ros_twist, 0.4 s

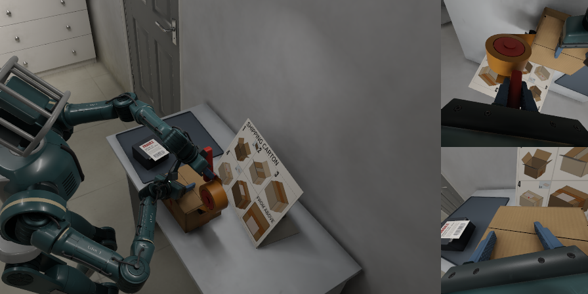R 511 38 139, 63 61 -47, 70 -72 0, 80. L 576 -96 316, 52 7 -85, -38 91 -15, 22. Base. Camera 368 -988 1327, 19 69 -70, 98 -22 5

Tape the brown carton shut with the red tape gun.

right_twist: {linear: {x: 0.000, y: 0.000, z: 0.000}, angular: {x: 0.00, y: 0.00, z: 0.00}}
right_gripper: {position: 0.080}
left_twist: {linear: {x: -0.011, y: 0.029, z: 0.040}, angular: {x: -0.05, y: -0.01, z: -0.01}}
left_gripper: {position: 0.000}
cmd_vel: {linear: {x: 0.000, y: 0.000}, angular: {z: 0.000}}
